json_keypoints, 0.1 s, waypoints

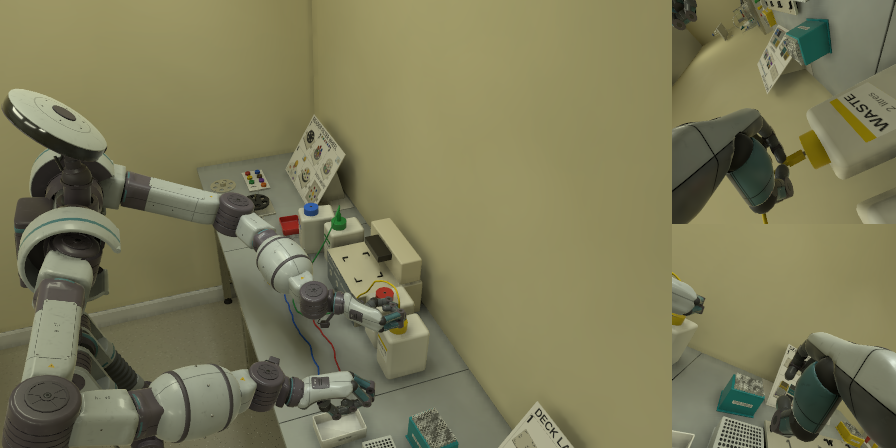R 599 -636 237, 52 -13 -84, 81 -22 54, 16, tips 24 32 133, 26 84 135, 9 54 93. L 839 -350 240, 98 17 -8, -18 98 -5, 0, tips 24 -44 133, 28 -68 136, 9 -54 93. Base. Camera 250 -1488 1394, 27 78 -56, 95 -33 0
{"right": {"points": [536.3, -619.9, 338.1, 584.3, -631.7, 227.3, 613.7, -639.7, 246.8], "thumb": [24.2, 32.5, 133.5], "index": [25.7, 83.6, 135.3], "middle": [8.7, 54.4, 93.0]}, "left": {"points": [721.3, -371.1, 249.6, 837.2, -340.3, 239.4, 840.8, -360.0, 240.5], "thumb": [24.0, -43.9, 133.5], "index": [27.7, -67.6, 136.0], "middle": [8.7, -54.0, 92.5]}, "base": [0.0, 0.0, 0.000]}

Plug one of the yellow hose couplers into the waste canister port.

{"right": {"points": [536.3, -618.8, 337.9, 584.2, -631.3, 227.1, 613.8, -639.2, 246.7], "thumb": [24.1, 32.3, 133.6], "index": [25.0, 84.5, 135.3], "middle": [8.7, 54.7, 91.8]}, "left": {"points": [721.3, -371.0, 249.2, 837.3, -340.0, 239.4, 840.9, -359.9, 240.1], "thumb": [25.3, -55.1, 128.3], "index": [29.4, -56.1, 129.8], "middle": [8.7, -54.0, 90.0]}, "base": [-0.1, 0.2, 0.000]}
